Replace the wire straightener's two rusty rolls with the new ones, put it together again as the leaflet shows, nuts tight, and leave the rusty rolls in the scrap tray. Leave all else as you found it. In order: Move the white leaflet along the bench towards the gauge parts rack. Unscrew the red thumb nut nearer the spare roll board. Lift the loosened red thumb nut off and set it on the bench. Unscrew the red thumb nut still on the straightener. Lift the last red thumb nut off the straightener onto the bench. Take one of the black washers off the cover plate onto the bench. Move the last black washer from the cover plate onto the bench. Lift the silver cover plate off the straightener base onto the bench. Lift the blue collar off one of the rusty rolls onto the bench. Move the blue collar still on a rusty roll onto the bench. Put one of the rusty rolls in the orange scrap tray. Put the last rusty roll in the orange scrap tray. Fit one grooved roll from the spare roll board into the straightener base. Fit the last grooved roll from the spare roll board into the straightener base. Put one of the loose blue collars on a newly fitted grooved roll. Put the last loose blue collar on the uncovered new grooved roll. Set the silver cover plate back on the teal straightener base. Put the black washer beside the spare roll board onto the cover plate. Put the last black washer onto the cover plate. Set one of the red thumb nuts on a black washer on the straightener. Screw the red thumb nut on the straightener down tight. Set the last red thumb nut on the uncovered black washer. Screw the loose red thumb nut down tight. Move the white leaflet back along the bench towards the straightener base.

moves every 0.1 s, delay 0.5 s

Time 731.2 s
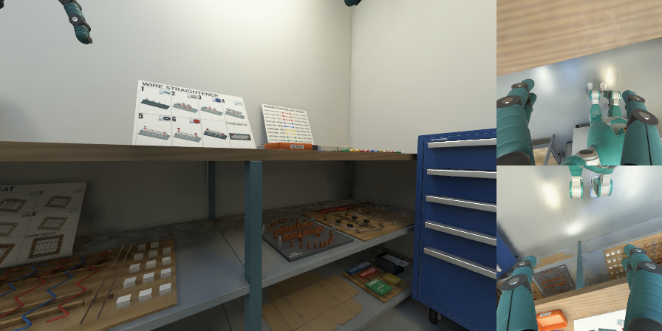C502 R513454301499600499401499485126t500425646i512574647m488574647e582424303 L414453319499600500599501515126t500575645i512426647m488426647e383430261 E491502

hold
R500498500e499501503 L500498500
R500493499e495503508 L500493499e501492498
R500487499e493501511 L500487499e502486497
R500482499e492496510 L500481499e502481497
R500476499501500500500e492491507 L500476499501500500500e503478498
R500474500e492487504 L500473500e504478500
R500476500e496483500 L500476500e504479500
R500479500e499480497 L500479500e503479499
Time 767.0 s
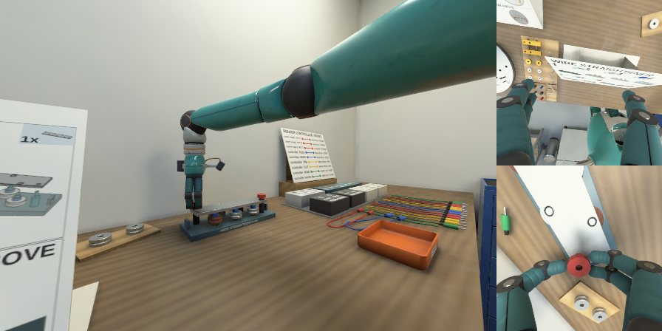C502 R462539369500600500489500401030t500474628i512522631m488521630e528472334 L384460254499600499575501566126t500575645i512426647m488426647e398436190 E459502

R500500500501560500500
R500500500500561501500
R500500499500561501500e500496499
R500500499500560500500
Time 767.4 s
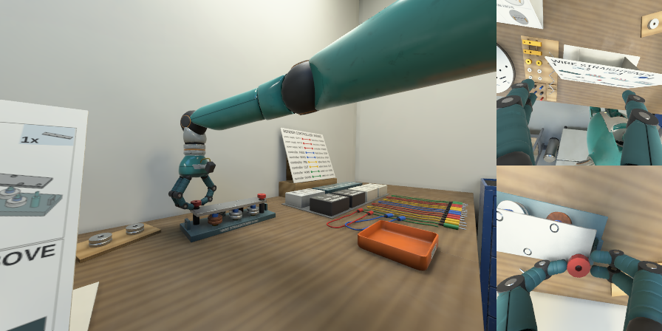C502 R462539369499600500422499438030t500476629i512523631m488523630e528471334 L384460254499600499575501566126t500575645i512426647m488426647e398436190 E459502

R500499500501560500500
R500501500501561500500e498495498
R500500500501561501500
R500499500501560501500
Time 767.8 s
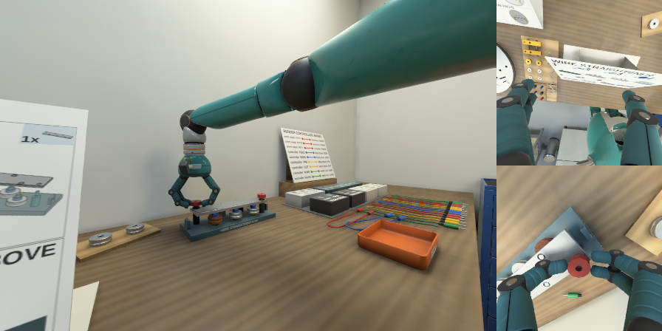C502 R462539369500600500403500522030t500476629i512523631m488523630e528469334 L384460254499600499575501566126t500575645i512426647m488426647e398436190 E459502

R500500500500560500500e497495498
R500500501500560500500
R499500500501560500500
R500499500501561500500e497494497
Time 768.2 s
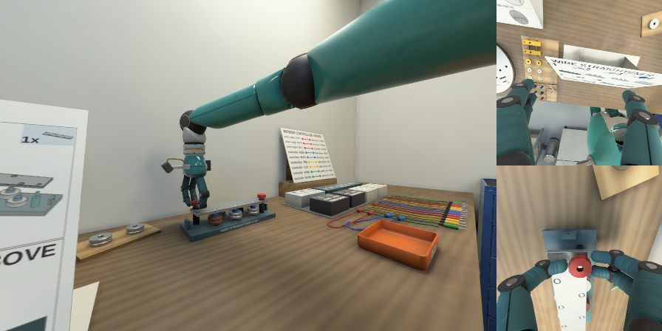C502 R462539368500600501457500590030t500476629i512523631m488523630e527467333 L384460254499600499575501566126t500575645i512426647m488426647e398436190 E459502

R500500500501561501500
R500500500501560501500
R500501500500560500500e497496497
R500500500500556500500
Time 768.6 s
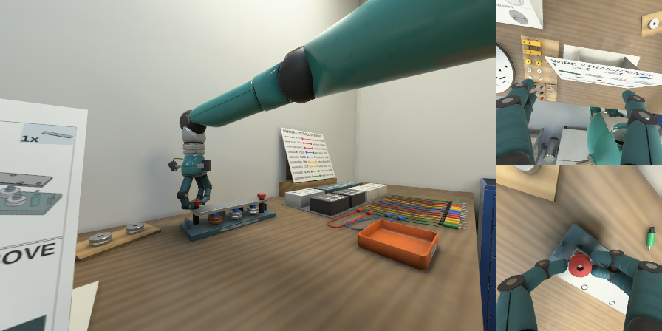C502 R462538369501600500543500590030t500476629i512523631m488523630e526465332 L384460255499600499575501566126t500575645i512426647m488426647e398436190 E459502

R500499500500536500500
hold
R500500500500502500500
hold
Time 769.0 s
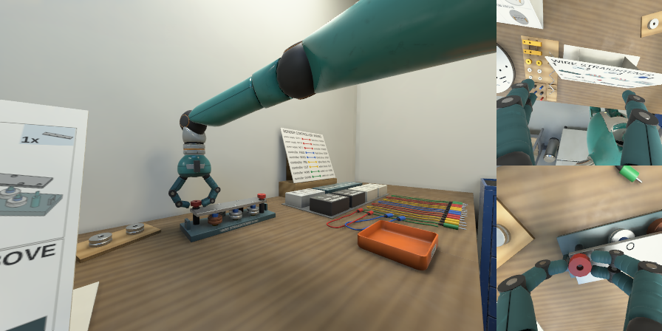C502 R462539369500600500597500522030t500476629i512523631m488523630e524463331 L384460254499600499575501566126t500575645i512426647m488426647e398436190 E459502

hold
R500500500500499500500t500504500i500496500m500496500
R500500501500497500500t500505500i500495500m500495500
R500500501500495500500i500495500
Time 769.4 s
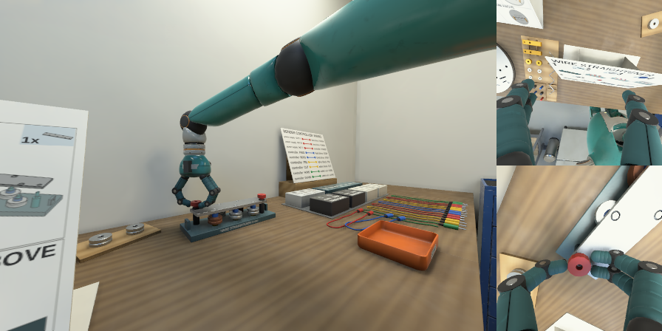C502 R462539368500600499598499479030t500476629i512523631m488523630e524463331 L384460254499600499575501566126t500575645i512426647m488426647e398436190 E459502

R501501500500491500500t500500499i500500499m500501500
R501501500500475500500t500502498i500499499m500499499
R500500500500457500500t500505497i500496498m500496498e501501501
R500500500500446500500t500507497i500495498m500495498
R500499499500442500500t500507497i500493497m500495498
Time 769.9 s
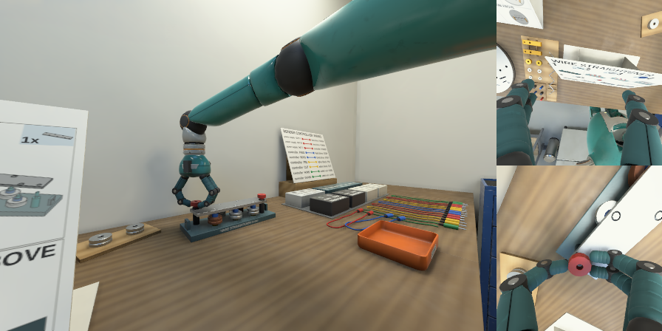C502 R462539369500600499599500483023t500479630i512519631m488519631e524463331 L384460254499600499575501566126t500575645i512426647m488426647e398436190 E459502

R501499500499440499500i500494498e502504501
R500499500499439499500m500495498
R500499500499439500500t500507497i500494498
R500499500499440500500e504503501
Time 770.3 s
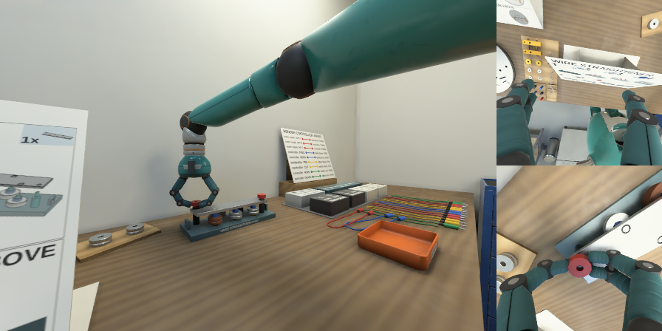C502 R462539369500600500596500528021t500480628i512519630m488518630e525464331 L384460255499600499575501566126t500575645i512426647m488426647e398436190 E459502

R500499500500440500500
R500499500500439500500
R500500500499439500500e502503501
R500500500499440500500
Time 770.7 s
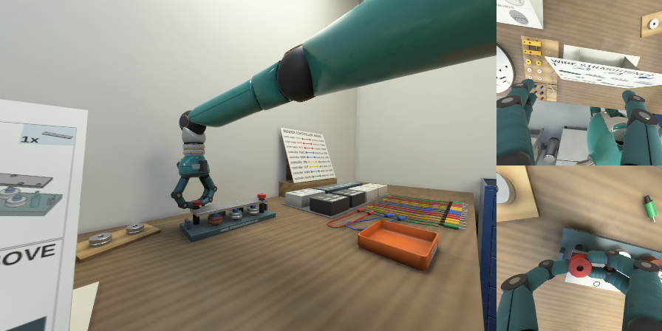C502 R462539368501600500539500592020t500481629i512518630m488517629e526466332 L384460254499600499575501566126t500575645i512426647m488426647e398436190 E459502

R499499500500440500500
R499500500500439499500
R499500500499439499500e499502500
R499499500499440499500
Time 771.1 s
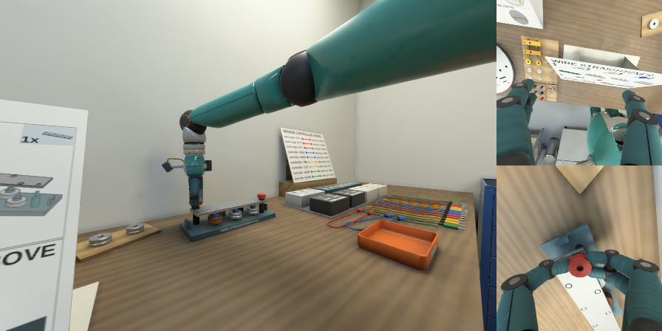C502 R462539368500600501452499588020t500481629i512518630m488517630e527468333 L384460254499600499575501566126t500575645i512426647m488426647e398436190 E459502

R499499499499440500500
R499499499499439500500e501503500
R499500499500439500500
R499500499500439500500
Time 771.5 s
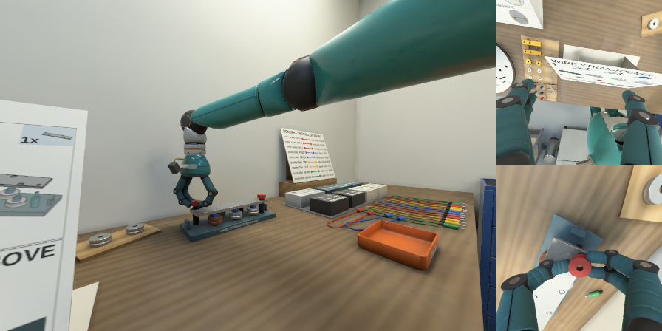C502 R462539369500600501401500517020t500481629i512517630m488517630e528470334 L384460254499600499575501566126t500575645i512426647m488426647e398436190 E459502

R499500499500439499500e499503500
R499500499500440499500
R499499499499440499500
R499499499499439500500e499502500
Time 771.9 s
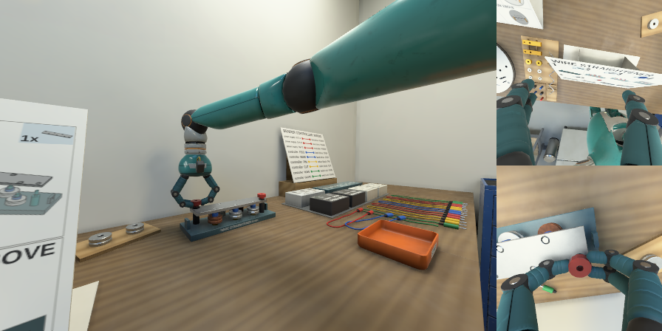C502 R462538369499600500425499434020t500481629i512517630m488517630e528471334 L384460254499600499575501566126t500575645i512426647m488426647e398436189 E459502

R500500499500439500500
R500499499500444500500
R500499499500465499500
R500500499500487499500
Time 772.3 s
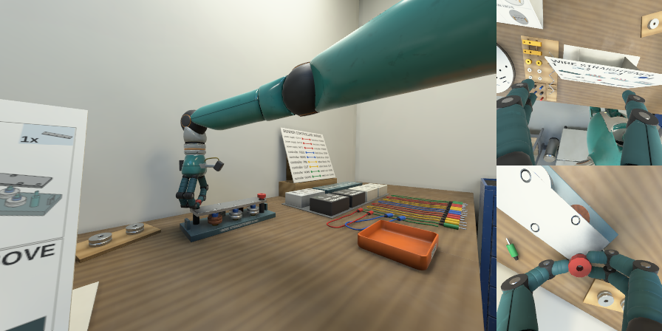C502 R462538369500600500505500400020t500481629i512517630m488517630e528473334 L384460255499600499575501566126t500575645i512426647m488426647e398436190 E459502

hold
hold
R500500499500503500500t500505498i500496498m500496499
R500500499500509500500t500502499i500498499m500499499
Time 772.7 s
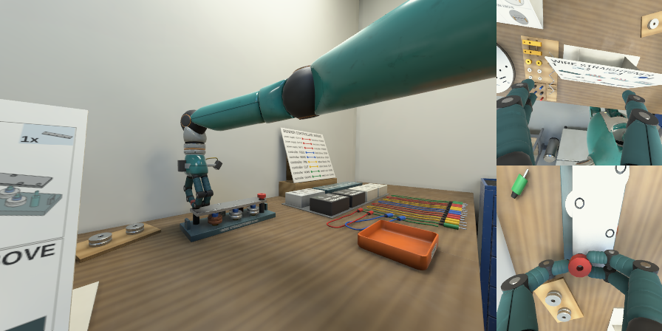C502 R462538369500600499577500436020t500481629i512518630m488517630e528474334 L384460255499600499575501566126t500575645i512426647m488426647e398436190 E459502

R500500499500526500500t500499500i500501500m500501500e500496499
R500500499500544501500t500498500i500502500m500502500
R500500499501556501500t500497500i500504500m500503500
R500500500501560500500t500497500m500503500e500496499
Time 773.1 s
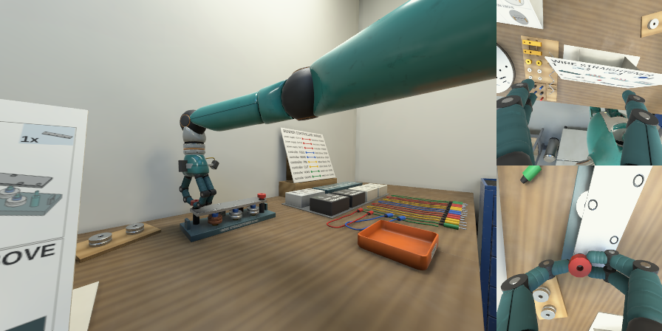C502 R462538369500600500579500439020t500481629i512518630m488517630e528474334 L384460254499600499575501566126t500575645i512426647m488426647e398436190 E459502

R501500501500560500500
R501499500500560500500
R501500500500561500500i500501500m500501500e500496500
R500500500501561500500m500501500
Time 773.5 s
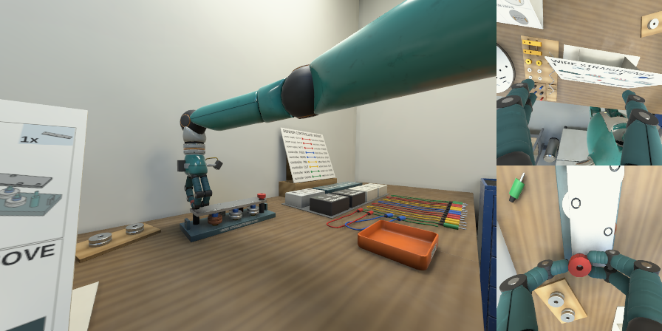C502 R462538368499600499544500410024t500478629i512520630m488519630e528473334 L384460254499600499575501566126t500575645i512426647m488426647e398436190 E459502

R500500500501560500500
R500499500501560501500m500501500e500495499
R500499500501561501500
R500499500500561501500
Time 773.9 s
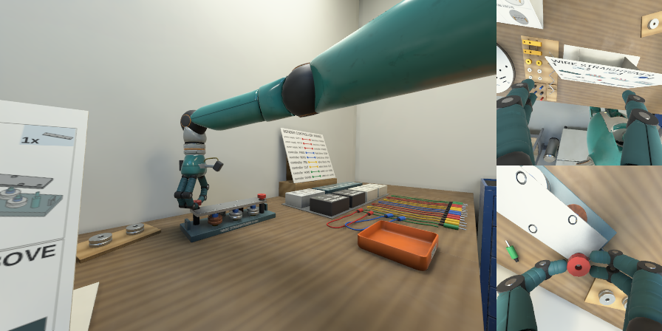C502 R462538369500600500458499409029t500476629i512522630m488521630e528472334 L384460254499600499575501566126t500575645i512426647m488426647e398436190 E459502

R500502500500560500500e497496499
R500501500500560500500
R500499499501560500500
R500499500501561501500e498494498
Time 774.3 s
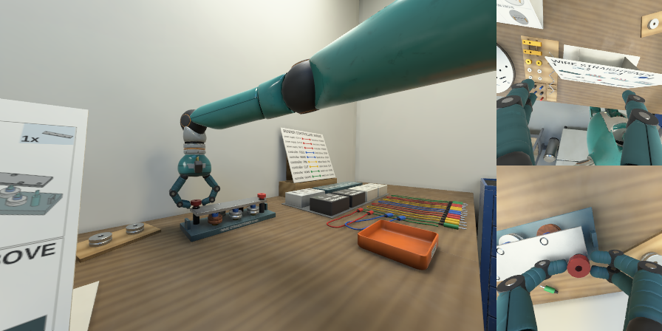C502 R462538369499600501403500477030t500476629i512523630m488522630e528470334 L384460254499600499575501566126t500575645i512426647m488426647e398436189 E459502

R500500500501561501500
R500500500500560500500
R500501500500560500500e497497498
R500500500501560500500
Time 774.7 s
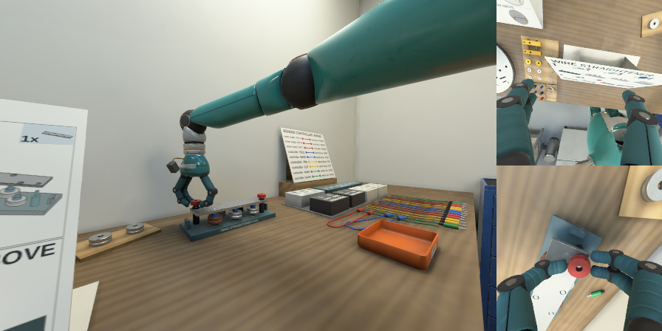C502 R462538368500600500421500562030t500476629i512523630m488522630e527468333 L384460255499600499575501566126t500575645i512426647m488426647e398436190 E459502

R499499500501560501500
R500500500500560501500e497495498
R500500500500561500500
R500499500501561500500
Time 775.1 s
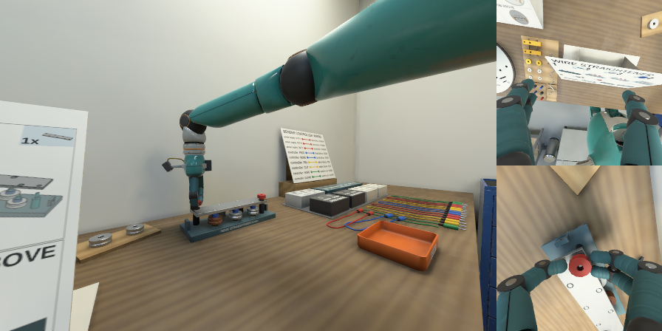C502 R462539368501600500499500600030t500476629i512523630m488522630e526467332 L384460254499600499575501566126t500575645i512426647m488426647e398436190 E459502

R500501500501560500500e498495498
R500500501501556500500
R500500500500536500500
hold
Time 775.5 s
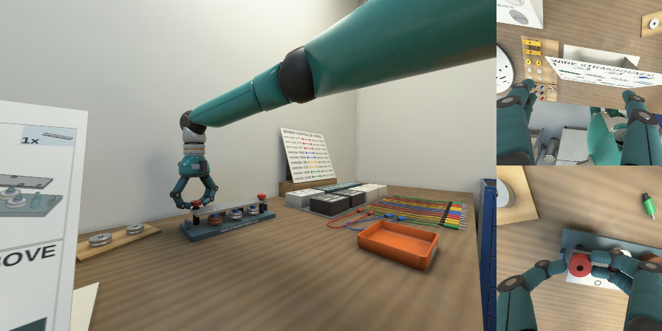C502 R462538368500600500584500554030t500476629i512523630m488522630e525465331 L384460254499600499575501566126t500575645i512426647m488426647e398436189 E459502

hold
R500500500
Rt500505500i500496500m500497500
R500500500500499500500i500495500m500496500
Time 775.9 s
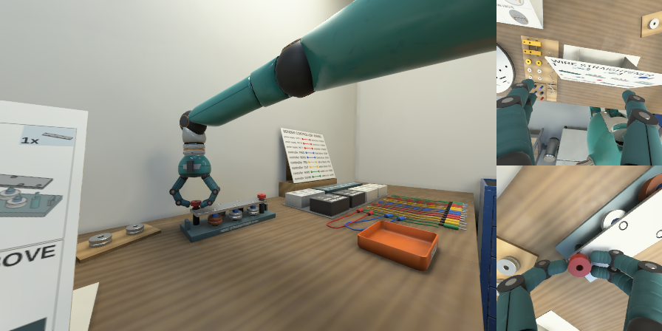C502 R462539369501600500599499485030t500476629i512523630m488522630e524463331 L384460254499600499575501566126t500575645i512426647m488426647e398436190 E459502

R500500500500498500500t500505500i500495500m500496500
R500500500500496500500t500499500i500499500m500500501
R500500500500491500500t500502498i500498498m500499499
R500500500500475500500t500505497i500495497m500497498
R500500500500458500500e501501501
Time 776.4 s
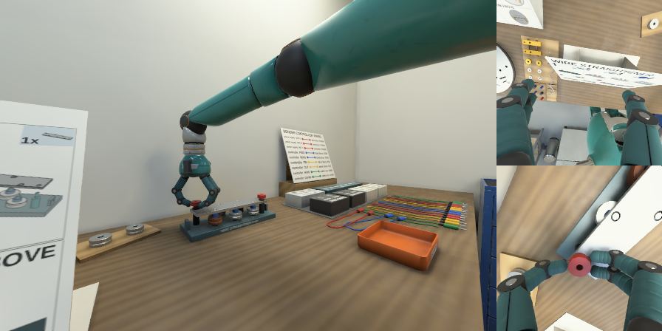C502 R462539368500600499598499481026t500478629i512521630m488521630e524463331 L384460254499600499575501566126t500575645i512426647m488426647e398436190 E459502

R500499500500448500500i500496499m500497499
R500499500500442500500
R500499500499440500500t500505498i500495499m500496499e502504502
R500500500499440499500t500506497
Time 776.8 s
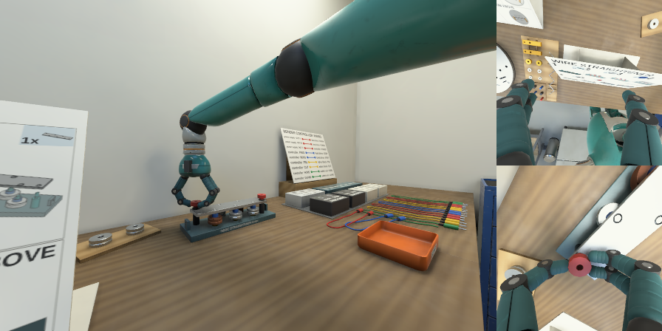C502 R462539369500600500600500500022t500480629i512519630m488518629e524464331 L384460254499600499575501566126t500575645i512426647m488426647e398436190 E459502

R500500500500440499500i500495498m500496498
R500499500499439500500t500507497i500494498m500495498e503503502
R500500500499439500500
R500500500499440500500m500494498
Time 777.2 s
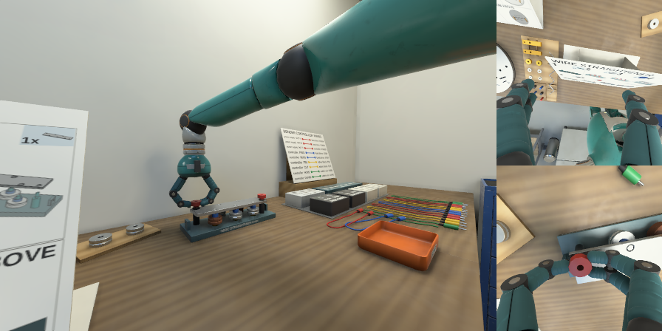C502 R462539368500600500576500565021t500480629i512518630m488518629e525465332 L384460254499600499575501566126t500575645i512426647m488426647e398436190 E459502

R500499500499440500500e502503501
R499500500499439500500
R499500500500439500500
R499500500500440500500e501503501
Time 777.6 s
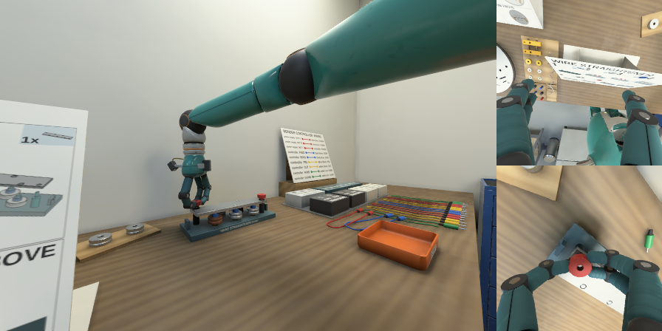C502 R462538368500600500485500599020t500481629i512517630m488518629e527467333 L384460255499600499575501566126t500575645i512426647m488426647e398436190 E459502

R499500499500440499500
R499500499500439499500
R499500499499439499500e500503500
R499500499499439499500
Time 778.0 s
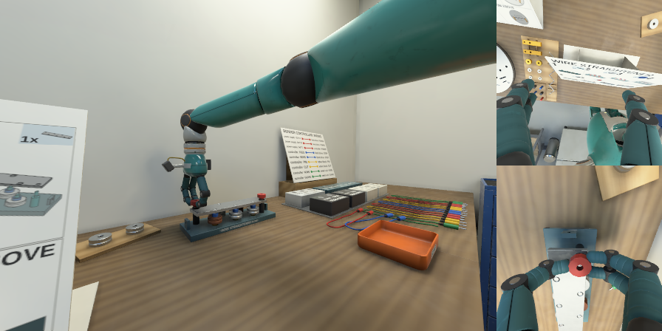C502 R462538369500600500419500559020t500481629i512517630m488517630e528469334 L384460254499600499575501566126t500575645i512426647m488426647e398436190 E459502

R499500499499439499500
R499500499499440500500e500503500
R499500499500440500500
R500500499500439500500
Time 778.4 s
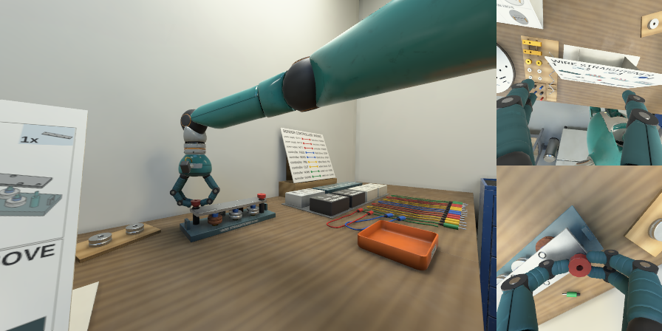C502 R462538369499600501403499474020t500481629i512517630m488517630e528470334 L384460254499600499575501566126t500575645i512426647m488426647e398436190 E459502

R500500499500439499500t500507497i500495498m500496498e499502500
R500500499500439499500
R500500499500440499500
R500500499499444500500
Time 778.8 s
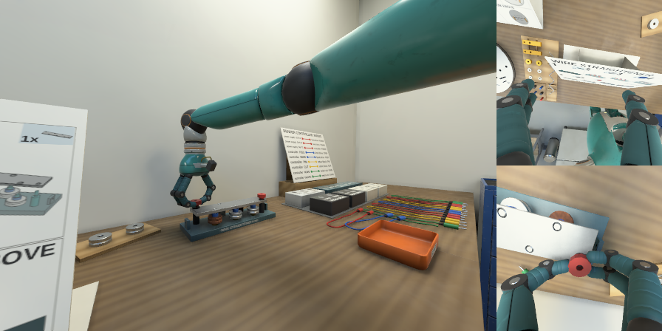C502 R462538369499600499460499408020t500480629i512517630m488517630e528472334 L384460254499600499575501566126t500575645i512426647m488426647e398436190 E459502

R500500499499464500500e499500500
hold
hold
R500500499500500500500
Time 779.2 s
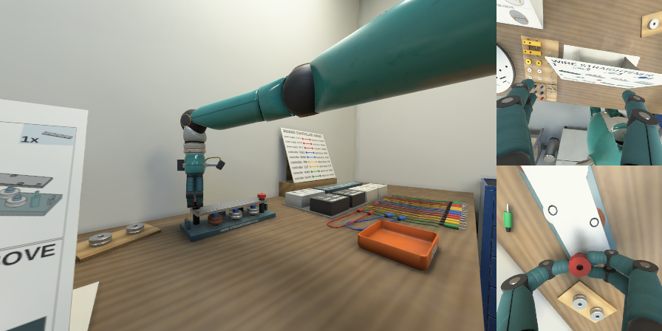C502 R462538369500600500547500412020t500480629i512517630m488517630e528473334 L384460254499600499575501566126t500575645i512426647m488426647e398436190 E459502

Rt500505498i500496499m500497499
R500500499500503500500t500502500i500499500m500499500
R500500499500509500500t500499500i500501500m500501500
R500500500501526500500t500498500i500502500m500502500
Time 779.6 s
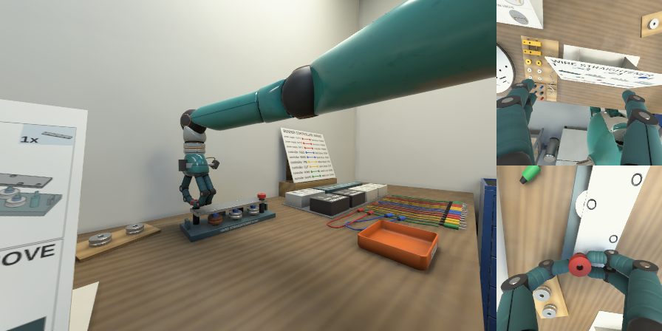C502 R462538369500600499579500439020t500480629i512517630m488517630e528473334 L384460254499600499575501566126t500575645i512426647m488426647e398436190 E459502

R500501500501544500500t500497499i500503499m500503499
R500500500500555500500t500497500i500503500m500503500e500496499
R501500500500559500500t500497500i500503500
R501499500501560500500t500498500i500502500
R501500500501560500500t500499500m500501500e501496500
